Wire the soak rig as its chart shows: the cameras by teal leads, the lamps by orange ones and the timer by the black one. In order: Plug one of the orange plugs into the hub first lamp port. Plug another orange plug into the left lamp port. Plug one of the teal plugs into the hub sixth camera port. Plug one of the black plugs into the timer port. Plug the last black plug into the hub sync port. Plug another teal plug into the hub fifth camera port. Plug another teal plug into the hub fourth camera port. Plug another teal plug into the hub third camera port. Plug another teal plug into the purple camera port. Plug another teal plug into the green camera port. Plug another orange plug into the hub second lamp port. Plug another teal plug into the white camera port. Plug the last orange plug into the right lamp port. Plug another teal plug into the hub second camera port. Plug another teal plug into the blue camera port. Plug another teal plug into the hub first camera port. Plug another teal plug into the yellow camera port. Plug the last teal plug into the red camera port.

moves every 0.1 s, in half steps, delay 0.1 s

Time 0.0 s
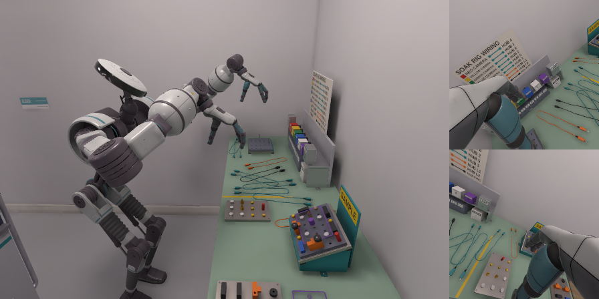C524 R498615510500600500597500475119t521486652i530630654m506630655e419591418 L541603653500600500403500525119t521514652i530370654m506370654e447620715

hold
Li499500500m500502500
Li497500500m500524498
Li494500500m500553482
Li493500499m502567454
Lm503550448
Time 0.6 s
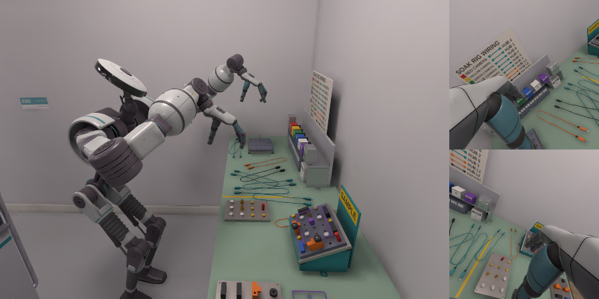C524 R498615510500600500597500475119t521486652i530630654m506630655e419591418 L541603653500600500403500525103t522514652i526371653m506409646e447620715

Lm502523462
Lm501506484
Lm500503491
Lm500501494
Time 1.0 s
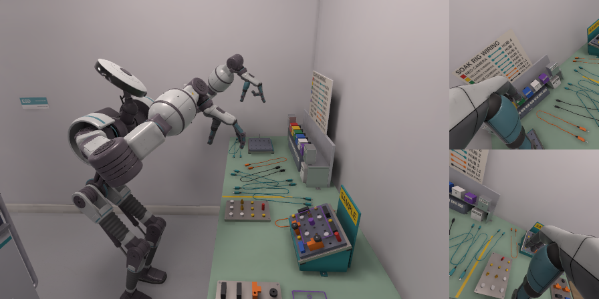C524 R498615510500600500597500475119t521486652i530630654m506630655e419591418 L541603653500600500403500525084t522514652i522374654m508445599e447620715

Ri499500500m500498500
Ri497500500m500476498
Ri494500500m501446482
Ri493500499m502432454
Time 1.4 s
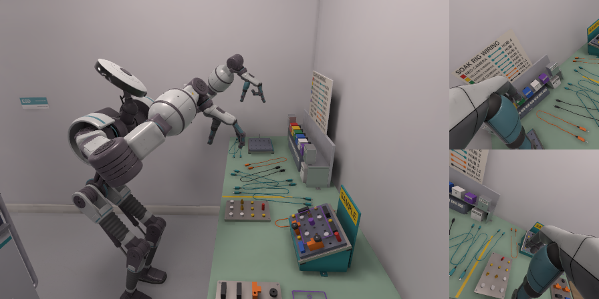C524 R498615510500600500597500475116t521486652i528629654m506616654e419591418 L541603653500600500403500525083t522514652i522374654m508446593e447620715

Rm502450448
Rm502477461
hold
Rm501498492
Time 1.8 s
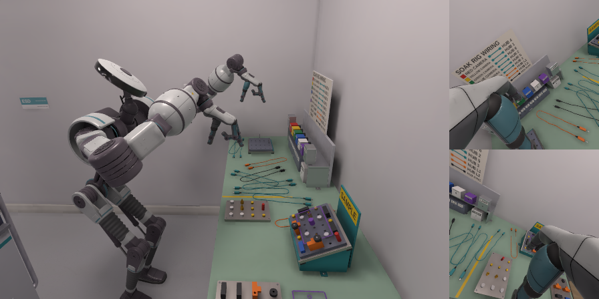C524 R498615510500600500597500475084t521486652i522626654m508555600e419591418 L541603653500600500403500525083t522514652i522374654m508446593e447620715

Ri499499500m500500494 Li499501500
Rt500503501i499496500 L500502497496504501500t500497501i499504501
Rt500507501i499493500 L499504496493510504500t500493501i500507500
Rt500510501i500493499 L499520493487518506500t500490501i500507499
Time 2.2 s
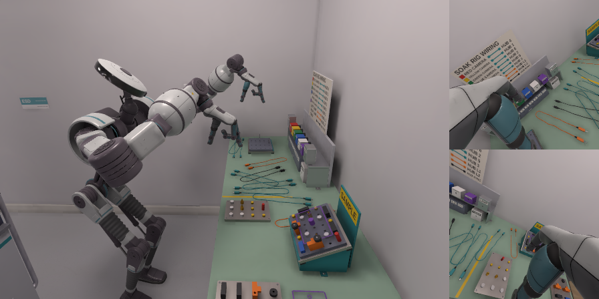C524 R498615510500600500597500475079t521487652i521619656m508555593e419591418 L541603652499600498404500527079t522513652i521379655m508446593e447620715

Rt500511501i500493499 L499540487482524510500t500489501i500508499
Rt500510500i500493499 L500566484479528513500t500490500i500508499
Rt500511500i500492500 L501588483479528513500t500490500i500509500
Rt500511500i500490500 L501604483481528512500t500489500i500511500
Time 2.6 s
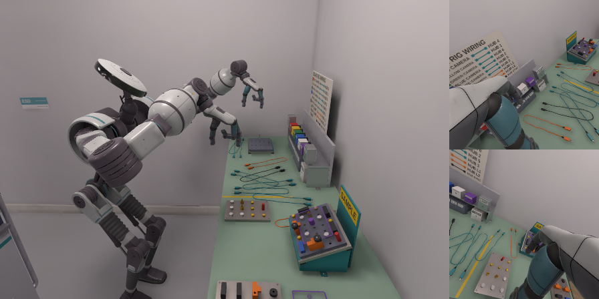C524 R498615510500600500597500475062t522501653i521611655m508555593e419591418 L540612649491599487410497543061t522499653i522389654m508446593e444623717

Rt500511500i500489500 L501608483482524513500t500489500i500511500
Rt500511500i500489500 L502608485485522513500t500489500i500511500e483526507
Rt500510500i501489500 L505610485485520513500t499490500i500511500e489528502
Rt500510500i501489500 L505610485485520513500t500490500i501511500
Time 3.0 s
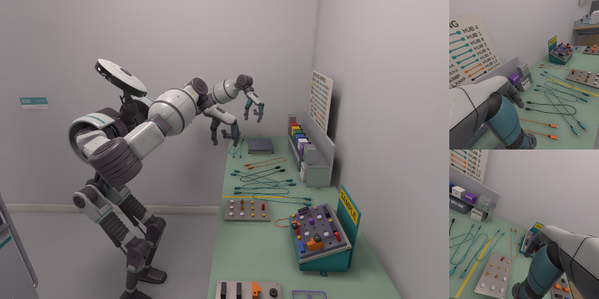C524 R498615510500600500597500475042t522514653i521598655m508555593e419591418 L540634645480596479419496558041t522486653i522403654m508446593e439628719

Rt500509500i501489500 L507610486483520515500t500490500i501511500
Rt500510500i501489500 L508610485482522516500t500490500i501511500
Rt500510500i500495500 L508610485483522517500t500490500i500504500
Rt500510500i500495500 L510612484485522519500t500490500i500504500
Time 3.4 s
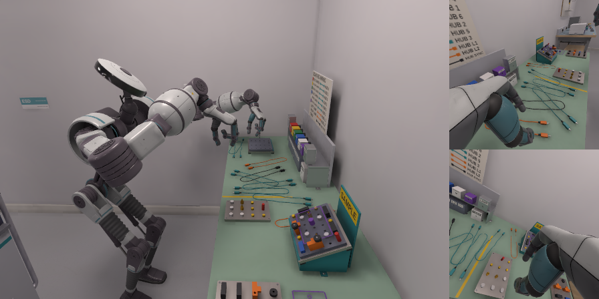C524 R498615510500600500597500475024t522525653i523585655m508555593e419591418 L540656642467590471429496570023t521475653i523416655m508446593e440637717

Rt500501500 L511610485483522520500t500499500i500503500m500500499e537560454
Rt500504499i501491499m500500498 L512610484483524523500t500496499i501509499m500500497
Rt500501500i500499500m500500501 L512608484483524523500t500499500i500501500m501500500
Rt500502500i500499500m500500501 L511598482487522522500t500497500i500501500m500500501
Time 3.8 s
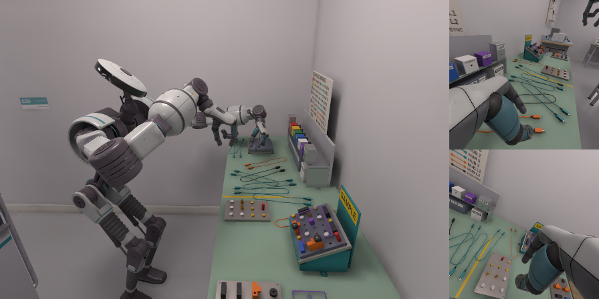C524 R498615510500600500597500475015t522531653i523579654m508555592e419591418 L542678639449580467442496581014t521469653i523421654m508446591e448650707

Rt500507499i500496499m500500499 L509578486490518519500t500493499i500504499m500500499
Rt500502500i500502500m500499500 L506552489493514514500t500499500i500498500m500500501
Rm500499500 L503532492497510508500t500499500
Rm500500501 L502518496498506504500
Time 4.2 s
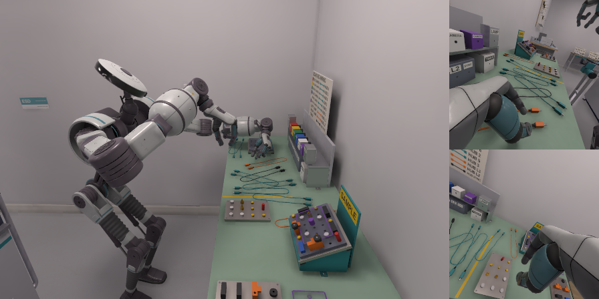C524 R498615510500600500597500475010t522536653i523578654m508554592e419591418 L543692636436570468452496588010t522464653i523422654m509446592e457659695

hold
hold
hold
hold
